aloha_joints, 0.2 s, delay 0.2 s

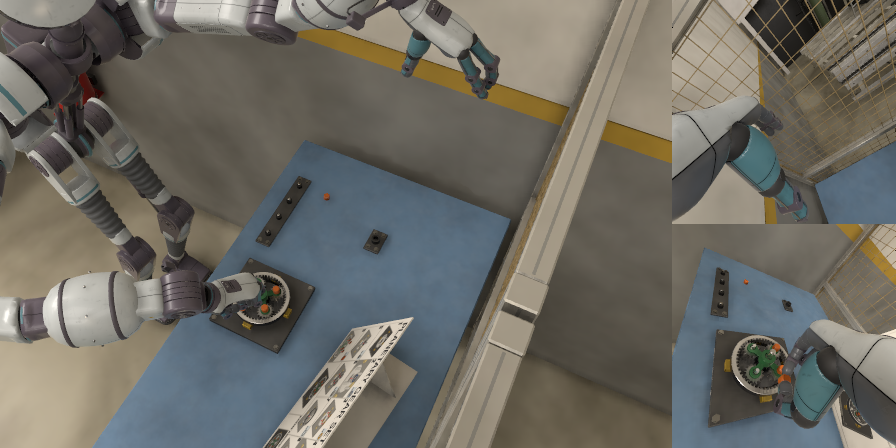R joints 94 57 -78 103 94 -54 -24, 705 -196 108, 1 0 -100, 44 90 1, 3, tips 24 40 133, 27 72 136, 9 56 79. L joints 127 8 -35 42 22 -100 15, 952 189 668, 7 17 -98, -98 -15 -10, 119, tips 21 14 152, 30 -130 154, 6 -130 154. Torso joints 483. Camera 1253 -597 1458, -31 45 -84, 83 56 -1
[2.213, 0.139, -0.609, 0.733, 0.378, -1.750, 0.264, 1.00, 0.021, 0.014, 0.152, 0.030, -0.130, 0.154, 0.006, -0.130, 0.154, 1.648, 1.003, -1.365, 1.803, 1.633, -0.935, -0.416, 0.03, 0.024, 0.040, 0.133, 0.027, 0.072, 0.136, 0.009, 0.056, 0.079, 0.483]

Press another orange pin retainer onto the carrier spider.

[2.218, 0.139, -0.609, 0.732, 0.377, -1.752, 0.264, 1.00, 0.021, 0.014, 0.152, 0.030, -0.130, 0.154, 0.006, -0.130, 0.154, 1.659, 0.918, -1.393, 1.894, 1.550, -0.926, -0.291, 0.00, 0.025, 0.050, 0.129, 0.029, 0.062, 0.131, 0.009, 0.056, 0.079, 0.481]
